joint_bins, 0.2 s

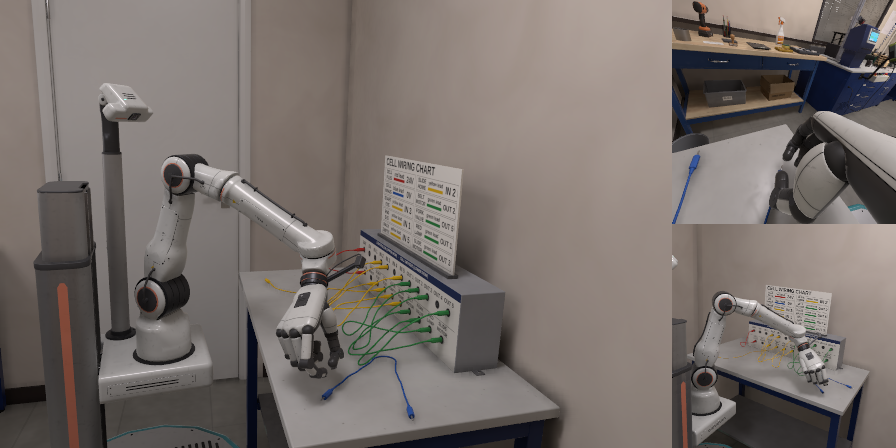R joints 44 8 109 -68 67 114, 372 -506 52, 24 -31 -92, -78 -62 1, 9, tips 24 45 154, 25 88 156, 9 61 105, -14 57 93, -31 56 85. Torso joints 283. Base. Camera 16 -1390 573, 37 91 -20, 93 -37 4

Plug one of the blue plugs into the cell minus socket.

122 140 112 123 161 138 16 128 128 128 128 128 128 128 128 128 128 128 128 128 128 128 128 128 128 128
